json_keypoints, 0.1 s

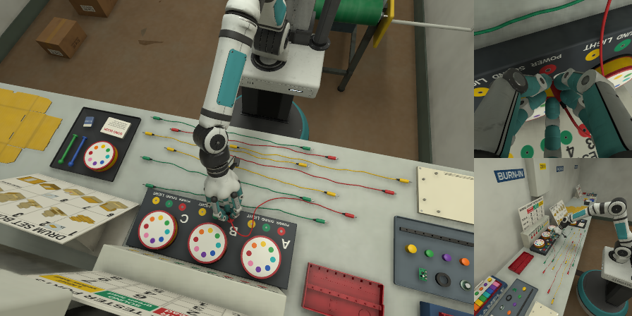R 690 16 81, 53 25 -81, 72 37 59, 17, tips 0 -17 147, 15 -5 147, 10 13 147, -10 13 147, -15 -5 147. Base. Camera 808 116 819, -37 -15 -92, -24 97 -6
{"arm": {"points": [626.3, -13.6, 178.1, 677.0, 8.9, 70.0, 703.9, 22.8, 92.0], "thumb": [0.0, -16.5, 146.9], "index": [15.3, -5.3, 146.5], "middle": [10.4, 13.0, 146.8], "ring": [-10.4, 13.3, 146.8], "little": [-15.5, -4.9, 146.5]}, "base": [0.0, 0.0, 0.000]}

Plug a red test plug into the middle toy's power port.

{"arm": {"points": [626.2, -13.9, 169.7, 682.5, 12.1, 66.4, 698.6, 20.4, 79.6], "index": [15.6, -5.4, 146.7], "middle": [-1.1, 11.3, 142.4], "ring": [1.3, 13.0, 142.6], "little": [-14.8, -5.1, 146.7]}, "base": [0.1, 0.0, 0.000]}
